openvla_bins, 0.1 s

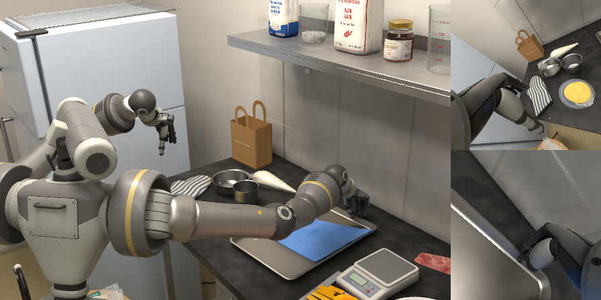R 416 206 1612, 13 92 36, 77 -33 54, 3, tips 12 29 103, 17 44 105, 2 44 105, -10 42 101, -24 41 92. L -179 -12 1541, 5 91 42, -31 41 -86, 76, tips 13 3 105, 18 -85 106, 3 -86 105, -10 -86 102, -23 -85 87. Camera 886, -5 -91 -41

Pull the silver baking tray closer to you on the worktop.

117 129 127 128 123 126 0 128 128 128 128 128 128 128 128 128 128 128 128 128 128 128 131 134 124 129 132 130 215 128 139 126 128 125 127 128 128 128 128 128 128 128 128 128
